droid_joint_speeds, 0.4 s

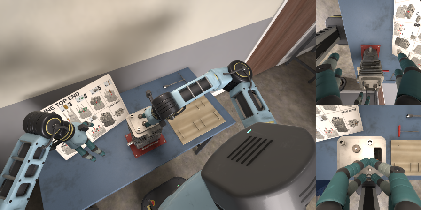R joints 100 20 -85 116 -99 95 5, 405 5 294, 35 0 -94, 1 -100 0, 0, tips 19 -4 131, 19 7 130, -19 13 130, -19 -11 130. L joints 98 75 -84 113 -69 90 42, 418 258 302, 0 -31 -95, 100 1 0, 112, tips 19 66 131, 19 -66 131, -19 -66 131, -19 66 131. Torso joints 729. Base. Camera 117 174 923, 45 -30 -84, -48 -88 6

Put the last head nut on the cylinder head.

[-0.01, 0.02, -0.01, -0.02, -0.02, -0.02, -0.03, 1.00, 0.000, 0.000, 0.000, 0.000, 0.000, 0.000, 0.000, 0.000, 0.000, 0.000, 0.000, 0.000, 0.00, 0.00, 0.00, 0.00, 0.00, 0.00, 0.00, 0.00, 0.000, 0.000, 0.000, 0.000, 0.000, 0.000, 0.000, 0.000, 0.000, 0.000, 0.000, 0.000, 0.000, 0.000, 0.000, 0.000]
